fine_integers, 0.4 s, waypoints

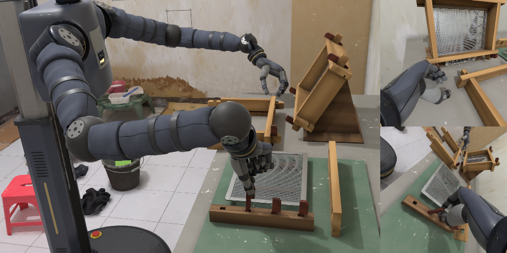R 531 -511 916, 17 -4 -99, 22 98 0, 0, tips 15 39 124, 16 56 125, 7 45 64, -10 42 57, -21 41 52. L 665 174 877, -14 -63 -76, -98 21 0, 24, tips 15 -28 124, 21 -67 125, 4 -67 125, -13 -67 122, -28 -69 109. Camera 472 -1287 1413, -7 91 -41, 100 4 -8
53093,-51074,91643,3223,29525,-339,0,1530,3861,12385,1603,5627,12528,674,4472,6441,-1018,4174,5737,-2149,4103,5239,66508,17440,87718,15928,-19687,5833,2404,1512,-2761,12411,2067,-6677,12537,436,-6653,12521,-1257,-6699,12155,-2751,-6917,10891

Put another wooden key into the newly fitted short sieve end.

52967,-51028,93510,3220,29523,-333,0,1604,4472,12187,1698,4979,12320,672,4467,6419,-1038,4188,5699,-2101,4106,5241,66501,17461,87722,15927,-19689,5837,2399,1504,-2715,12413,2066,-6671,12539,435,-6646,12524,-1260,-6738,12160,-2759,-6939,10889
